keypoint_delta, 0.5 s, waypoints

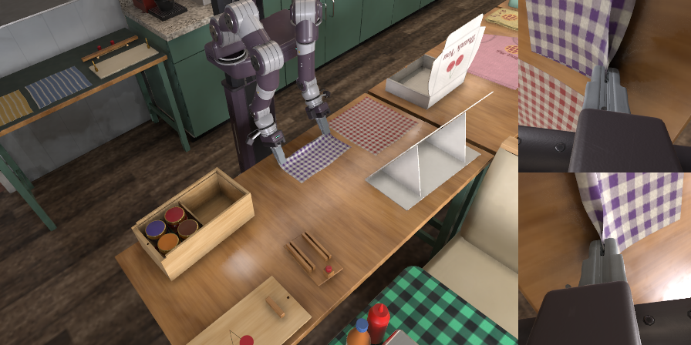R -21 1068 1100, 31 87 -39, 55 -50 -67, 2. L 170 1069 1256, 32 87 -39, -55 50 67, 2. Base. Camera 1092, -7 71 70, 99 10 0

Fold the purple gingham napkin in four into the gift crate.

R486489516476519529515488482 L485489516476520531514489483 B500500500
